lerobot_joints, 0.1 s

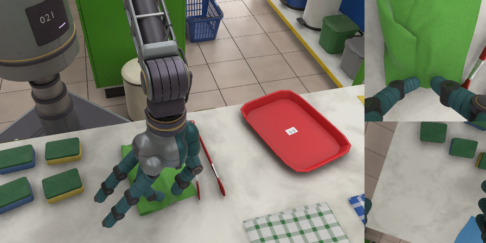R joints 43 26 3 97 -23 46 -96, 523 -663 276, 0 0 -100, 34 94 0, 202, tips 0 -119 232, 37 116 235, 0 116 235, -37 116 235. L joints -19 98 22 30 -44 63 -83, 817 -270 37, 2 -6 -100, 55 83 -4, 18, tips 0 24 232, 37 -164 206, 0 -22 235, -37 -163 208. Torso joints 235. Camera 1102 -657 797, -37 58 -72, 85 53 0
{"right_j1.pos": 42.9, "right_j2.pos": 25.8, "right_j3.pos": 3.0, "right_j4.pos": 97.3, "right_j5.pos": -23.1, "right_j6.pos": 45.7, "right_j7.pos": -95.9, "right_grip.pos": 100, "right_thumb_x.pos": 0.0, "right_thumb_y.pos": -119.1, "right_thumb_z.pos": 232.0, "right_index_x.pos": 36.8, "right_index_y.pos": 116.4, "right_index_z.pos": 234.7, "right_middle_x.pos": 0.0, "right_middle_y.pos": 116.4, "right_middle_z.pos": 234.7, "right_ring_x.pos": -36.8, "right_ring_y.pos": 116.4, "right_ring_z.pos": 234.7, "left_j1.pos": -18.6, "left_j2.pos": 97.9, "left_j3.pos": 22.5, "left_j4.pos": 29.9, "left_j5.pos": -44.0, "left_j6.pos": 63.3, "left_j7.pos": -83.3, "left_grip.pos": 9, "left_thumb_x.pos": 0.0, "left_thumb_y.pos": 24.4, "left_thumb_z.pos": 232.0, "left_index_x.pos": 36.8, "left_index_y.pos": -164.1, "left_index_z.pos": 206.4, "left_middle_x.pos": 0.0, "left_middle_y.pos": -22.3, "left_middle_z.pos": 234.5, "left_ring_x.pos": -36.8, "left_ring_y.pos": -163.3, "left_ring_z.pos": 207.6, "t1.pos": 235.3}

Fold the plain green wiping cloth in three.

{"right_j1.pos": 42.9, "right_j2.pos": 25.9, "right_j3.pos": 3.0, "right_j4.pos": 97.3, "right_j5.pos": -23.1, "right_j6.pos": 45.7, "right_j7.pos": -95.9, "right_grip.pos": 100, "right_thumb_x.pos": 0.0, "right_thumb_y.pos": -119.0, "right_thumb_z.pos": 232.1, "right_index_x.pos": 36.8, "right_index_y.pos": 116.3, "right_index_z.pos": 234.7, "right_middle_x.pos": 0.0, "right_middle_y.pos": 116.3, "right_middle_z.pos": 234.7, "right_ring_x.pos": -36.8, "right_ring_y.pos": 116.3, "right_ring_z.pos": 234.7, "left_j1.pos": -18.5, "left_j2.pos": 96.9, "left_j3.pos": 22.5, "left_j4.pos": 30.2, "left_j5.pos": -43.7, "left_j6.pos": 64.4, "left_j7.pos": -83.5, "left_grip.pos": 9, "left_thumb_x.pos": 0.0, "left_thumb_y.pos": 24.3, "left_thumb_z.pos": 232.0, "left_index_x.pos": 36.9, "left_index_y.pos": -163.7, "left_index_z.pos": 206.9, "left_middle_x.pos": 0.0, "left_middle_y.pos": -22.3, "left_middle_z.pos": 234.9, "left_ring_x.pos": -36.9, "left_ring_y.pos": -164.6, "left_ring_z.pos": 206.6, "t1.pos": 235.3}
